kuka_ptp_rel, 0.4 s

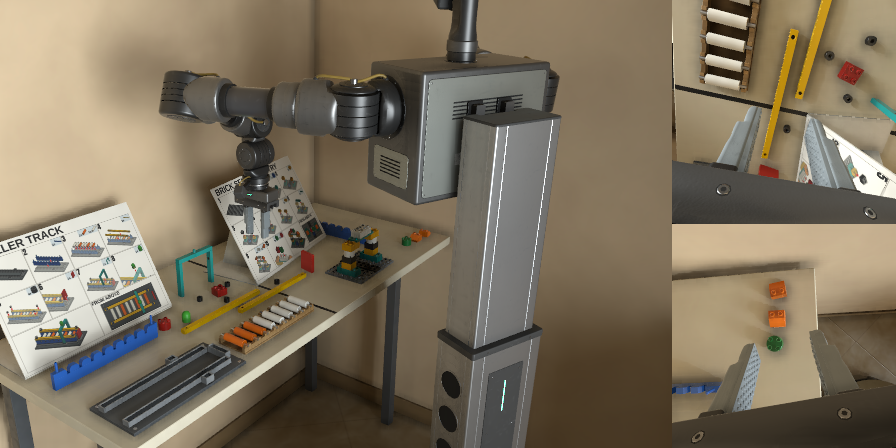R joints 96 22 -128 105 -76 -21 54, 525 -307 210, 25 -40 -88, -85 -53 0, 46. L joints 93 43 -116 116 -68 -9 94, 441 300 209, 0 0 -100, 92 39 0, 41. Torso joints 901. Base. Camera -1031 998 855, 79 -50 -36, -53 -85 2

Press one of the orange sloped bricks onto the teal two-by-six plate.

R: PTP_REL {A1 -1.52, A2 1.13, A3 -0.62, A4 -2.88, A5 2.12, A6 -1.22, A7 -3.58}
L: PTP_REL {A1 0.03, A2 -0.27, A3 0.03, A4 -0.04, A5 -0.11, A6 0.06, A7 0.25}
SET_base({forward 0.0, left 0.0, turn_left 0.05})
